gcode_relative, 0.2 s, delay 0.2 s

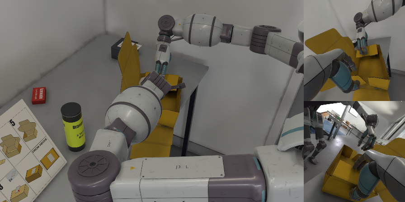R 709 -376 900, -5 21 -98, -22 95 22, 75, tips 12 7 152, 31 99 155, 7 106 155. L 645 -153 951, 2 -20 -98, -74 66 -15, 38, tips 22 -29 152, 30 -85 153, 6 -89 154. Base. Camera 205 752 1810, 33 -69 -65, -88 -47 4

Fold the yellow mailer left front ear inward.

T1 G91 G1 X0.0 Y0.0 Z0.0 A0.0 B0.0 C0.0 S74.2
T2 G91 G1 X10.0 Y-7.1 Z-3.6 A5.8 B-1.9 C-4.5 S49.5
